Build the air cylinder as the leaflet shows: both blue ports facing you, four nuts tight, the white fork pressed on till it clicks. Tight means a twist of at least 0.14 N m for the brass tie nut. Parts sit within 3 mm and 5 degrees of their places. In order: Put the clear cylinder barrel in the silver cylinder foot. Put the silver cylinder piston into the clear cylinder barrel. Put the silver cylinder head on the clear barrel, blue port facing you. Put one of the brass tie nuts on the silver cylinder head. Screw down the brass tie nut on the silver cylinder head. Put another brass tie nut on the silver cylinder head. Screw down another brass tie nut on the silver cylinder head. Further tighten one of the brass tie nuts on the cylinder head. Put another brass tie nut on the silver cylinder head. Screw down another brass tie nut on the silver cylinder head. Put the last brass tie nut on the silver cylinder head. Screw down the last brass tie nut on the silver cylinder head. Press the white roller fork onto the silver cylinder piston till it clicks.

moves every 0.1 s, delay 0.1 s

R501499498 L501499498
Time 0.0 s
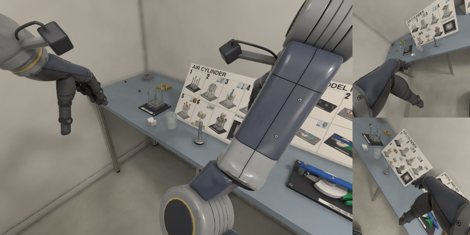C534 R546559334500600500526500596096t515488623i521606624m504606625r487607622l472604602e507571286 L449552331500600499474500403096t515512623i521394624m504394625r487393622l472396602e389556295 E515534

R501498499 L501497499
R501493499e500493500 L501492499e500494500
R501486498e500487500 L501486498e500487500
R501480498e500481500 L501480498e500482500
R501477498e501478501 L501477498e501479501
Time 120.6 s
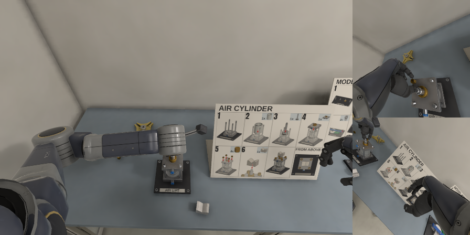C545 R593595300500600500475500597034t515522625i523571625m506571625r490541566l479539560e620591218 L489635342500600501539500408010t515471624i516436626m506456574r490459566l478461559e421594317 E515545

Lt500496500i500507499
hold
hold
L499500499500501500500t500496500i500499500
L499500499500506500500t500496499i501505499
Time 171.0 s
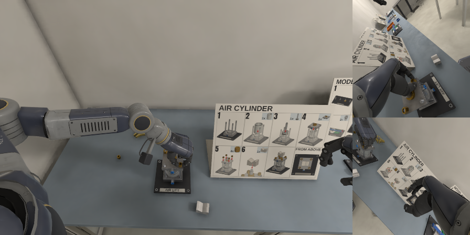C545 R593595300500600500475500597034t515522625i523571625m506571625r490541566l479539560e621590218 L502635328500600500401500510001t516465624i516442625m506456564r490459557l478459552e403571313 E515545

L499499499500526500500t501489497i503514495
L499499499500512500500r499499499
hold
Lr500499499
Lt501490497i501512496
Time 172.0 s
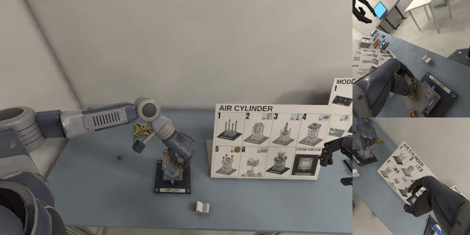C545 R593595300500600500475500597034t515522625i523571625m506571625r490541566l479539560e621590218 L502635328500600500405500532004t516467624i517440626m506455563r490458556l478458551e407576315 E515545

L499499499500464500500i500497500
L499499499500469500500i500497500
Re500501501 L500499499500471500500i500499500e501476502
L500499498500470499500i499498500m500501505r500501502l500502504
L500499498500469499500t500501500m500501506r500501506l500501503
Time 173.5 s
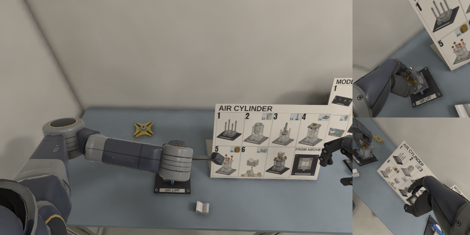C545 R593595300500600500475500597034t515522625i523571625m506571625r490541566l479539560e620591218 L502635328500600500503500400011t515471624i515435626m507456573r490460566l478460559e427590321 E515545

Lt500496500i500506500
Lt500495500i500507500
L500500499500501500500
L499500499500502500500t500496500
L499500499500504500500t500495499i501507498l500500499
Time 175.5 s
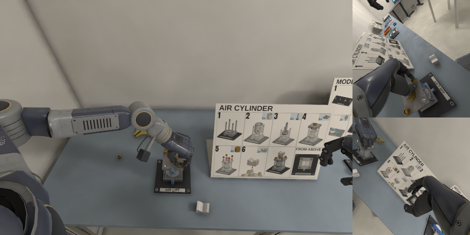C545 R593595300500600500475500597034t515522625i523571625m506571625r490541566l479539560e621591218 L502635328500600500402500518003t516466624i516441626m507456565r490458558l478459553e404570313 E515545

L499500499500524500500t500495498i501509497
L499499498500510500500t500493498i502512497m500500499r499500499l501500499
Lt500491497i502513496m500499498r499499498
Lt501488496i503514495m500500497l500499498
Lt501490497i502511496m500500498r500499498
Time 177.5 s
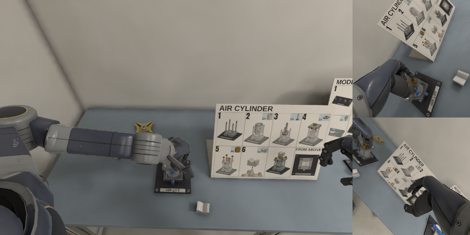C545 R593595300500600500475500597034t515522625i523571625m506571625r490541566l479539560e621591218 L502635328500600499445500417012t515471624i515435625m506455572r490460566l478460558e407575315 E515545

L499500499501451501500m500501501l500501501
L499500499500452501500e555528514
L499500498500467501500m500501501
L498500498500487501500m500500501l501500501
Ll501500501
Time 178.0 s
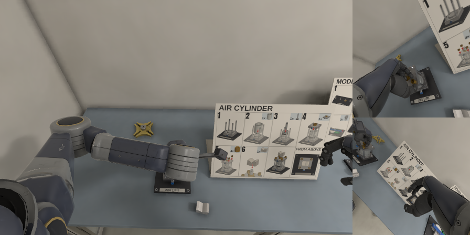C545 R593595300500600500475500597034t515522625i523571625m506571625r490541566l479539560e620590218 L502635328501600500516500401011t515471624i515435625m506457574r490460566l478461559e430590322 E515545

hold
hold
hold
L500500499t500497500i501505500
hold
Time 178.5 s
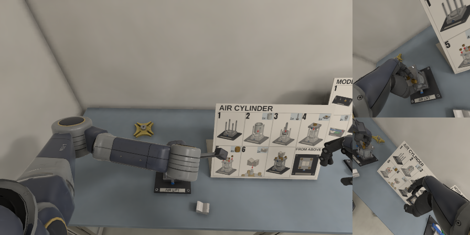C545 R593595300500600500475500597034t515522625i523571625m506571625r490541566l479539560e621590218 L502635328500600500517500401011t515471624i515435625m506456574r490460566l479461560e431590322 E515545

L499500499500501500500t500497501
L499500499500505500500t500497501i500504500
L499500500500516500500t500497500
L499499500500528500500t500497499i500503499e469483495
L499499499500541500500t500490496i501510496m500500498r500500498l500500498e454473490
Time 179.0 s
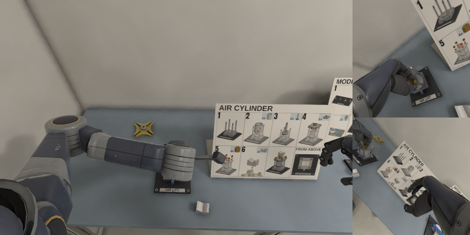C545 R593595300500600500475500597034t515522625i523571625m506571625r490541566l479539560e621591218 L502635328500600500500500400004t516467625i516441626m506456574r490460566l479461560e428589322 E515545

L499499499500550500500t501484494i503516494m500500497r500500497
L498499498500552500500t501480492i503519492l501500497e450464480
L499500498499551499500t502473489i505526488m500500497r500500497
L499499499499543499500t502475489i505526487m500500497r500500497l501499498e479455491
L499499499500533499500m500500497l500500498
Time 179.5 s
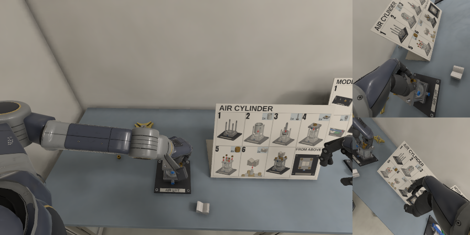C545 R593595300500600500475500597034t515522625i523571625m506571625r490541566l479539560e621591218 L503635328499600500417499444000t515464623i516443625m506456570r490460562l479460556e404566314 E515545

L499499499500528499500t503477491i505524489m500500497r500500497l500500498
L498499499500527499500t503479492i504522490m500500497l500500498
L498499500500526500500t504481493i504521491m500500497r500499497l500499498
L499499500500526500500t503482493i503519492m500500497r500499497l500499498e497518499
L499499500500527500500t502484494i503518493m500500497l500499498e493544496
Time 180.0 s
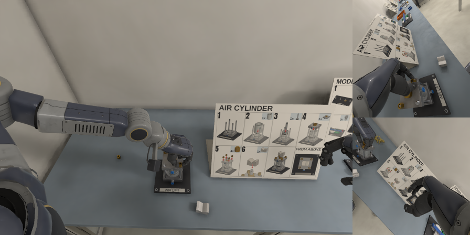C545 R593595300500600500475500597034t515522625i523571625m506571625r490541566l479539560e620590218 L502635328499600501401499486000t515465624i516443625m506456566r490460559l478459553e405555315 E515545

L499499500499527499500t501484495i503516494m500500497r500499498l500499498e498551496
L499499499499530500500t501485495m500499498e508543501
L499499499500533500500t501486495r500499499
L499499499500523500500t501488496i503515494r500498499
Lt501489496i502514494
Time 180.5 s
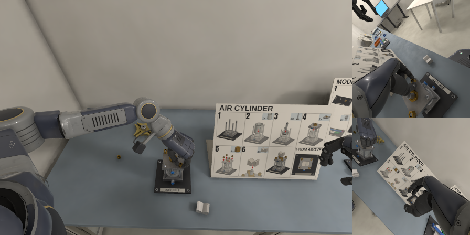C545 R593595300500600500475500597034t515522625i523571625m506571625r490541566l479539560e621591218 L502635328500600500408500539001t515465624i516442625m507455563r490459556l478458551e407576315 E515545

hold
Lt501487495i502515494
Lt501488496i502513495
Lt501495499i501505499
L499499500500497500500t500501500i500499500
L499499500500483500500t500502500i500498500e491492495
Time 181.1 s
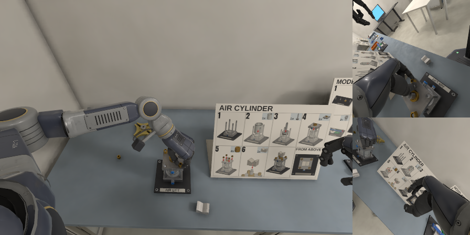C545 R593595300500600500475500597034t515522625i523571625m506571625r490541566l479539560e621591218 L502635328500600500409500542002t515465624i516442625m507455563r490457556l478458551e408577315 E515545

L499500500501468500500t500503500i499497500e484479492
L499500499501462500500t500503500
L499499499500466500500i499498500e493470498
L499499499500470499500i500499499e499470502
L500500498500471499500
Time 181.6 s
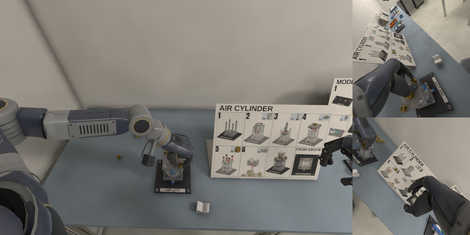C545 R593595300500600500475500597034t515522625i523571625m506571625r490541566l479539560e621591218 L502635328499600500400499492008t515469624i515438625m507455563r490457556l478458551e403566313 E515545

L500500497500469500500m500500501
L500499499500467500500t500501500i500499500m500501503r500502502l500501502
L500499500500465499500i500499501r500501504l501503503
L499499500500460499500i500499501m500501507r500503505l501502505
L500499500501452500500t500501501m500500505r500501506l500501503e533541514
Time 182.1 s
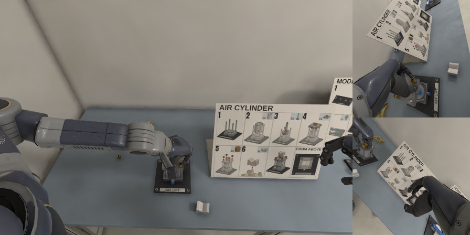C545 R593594300500600500475500597034t515522625i523571625m506571625r490541566l479539560e621590218 L502635328500600499422499438009t515470624i515436625m507456565r490459558l478460553e404570313 E515545

L500499500501447501500m500500503l500500502
L500500500500446501500m500500502r500500504l500500502e557534520
L499501499500460501500m500500502
L499500499501481501500r500500502
Lm499500502l500500502
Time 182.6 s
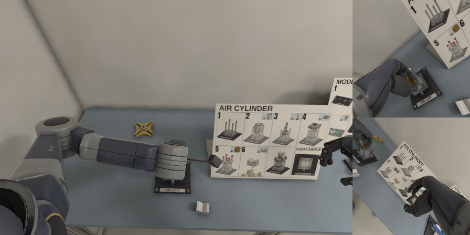C545 R593595300500600500475500597034t515522625i523571625m506571625r490541566l479539560e620591218 L502635328501600500498500400010t515471625i515436625m507456571r491460565l478461557e425589320 E515545

Lm499500502
hold
L499500499i499500500m500500502l501500501
Lt500493500i500505500
hold
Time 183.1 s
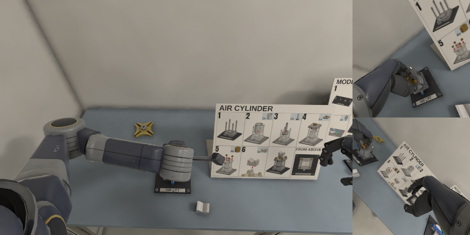C545 R593595300500600500475500597034t515522625i523571625m506571625r490541566l479539560e621591218 L502635328500600501502501400010t515471625i515436626m506456573r490460566l478461559e427590321 E515545

L499500499500501500500i501506500
L499500499500502500500t501495498i501504499
L499499500500505500500t500498499i500502500
L499500500500516500500t500497499i500502500
L499500500500528500500i500502499e468482493
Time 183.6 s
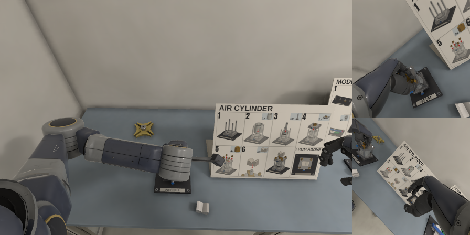C545 R593595300500600500475500597034t515522625i523571625m506571625r490541566l479539560e621591218 L502635328500600500498500400003t515466625i516441626m506456574r490460566l479461559e426590321 E515545

L498499499500540500500t501492498i501506498m500500499r500500499l500500499
L498499499499548500500t501488497i502510497m500500497r500500497l500500497e452467482
L498500499499549500500t500489497i501508498e460459484
L499500499500546499500i502509497m500500497r500500497
L499499499500539499500t500493498i501508498m500500497r500500497l501499498e487455496
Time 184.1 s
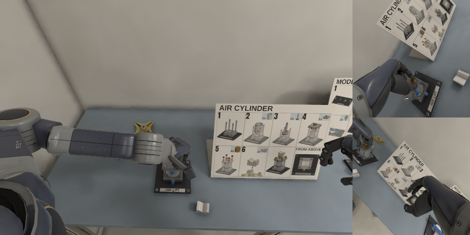C545 R593595300500600500475500597034t515522625i523571625m506571625r490541566l479539560e621591218 L502635328499600500431499427002t516465625i516441626m506456572r491460563l479461557e406574315 E515545

L499499499500532499500t500495498i501506498m500500497l501499498e500452502
L499500499500528499500t500496499i500505498m500500497r499500497l500500498
L499499500500527499500t500497499i500505498m500500497r499499498l499499499
L499499501500528500500t500496499m500500499r499499499e498520499
L500499500500530500500t500492498i501510497m500500499e494551496
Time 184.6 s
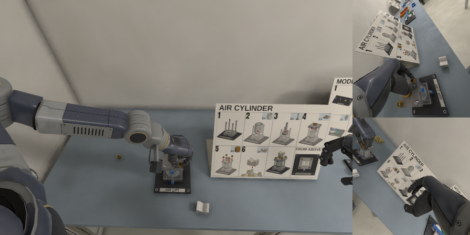C545 R593595300500600500475500597034t515522625i523571625m506571625r490541566l479539560e621590218 L502635328499600500402499481002t515465624i516440626m506456568r490460560l479460554e405554315 E515545

L499499499499531499500t500488496i502512496m500500498r500499499l501500499e501554497
L499500499499532499500i502513496m500500497r500499498l501499498
L500500499500532500500i502512496
L500499499500523500500t500491497m500499497r500499498l500499498
Li502511496r500499498
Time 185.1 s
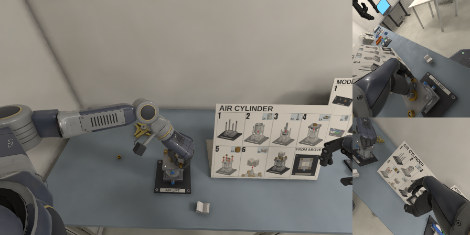C545 R593595300500600500475500597034t515522625i523571625m506571625r490541566l479539560e621591218 L502635328500600500407500538001t515464624i516441625m506456565r490458558l479458553e407575315 E515545

hold
Lt500489497r500499499
Lt500490497i501509497
Lt500496499i500504499
L499499499500498500500t500501500i500499500r500501500
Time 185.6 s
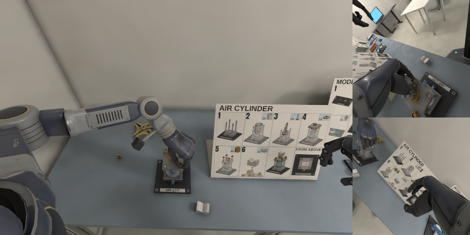C545 R593595300500600500475500597034t515522625i523571625m506571625r490541566l479539560e621591218 L502635328500600500411500545002t515465624i516441625m506455563r490457556l478458551e409576316 E515545

L499499499500483500500t500502500i500498500e491492495
L499500500500465500500t500503500i500497500
L499500499500461500500t501504500i500496500e485470493
L499499498500467500500t500504500
L500499499501471500500e500469502
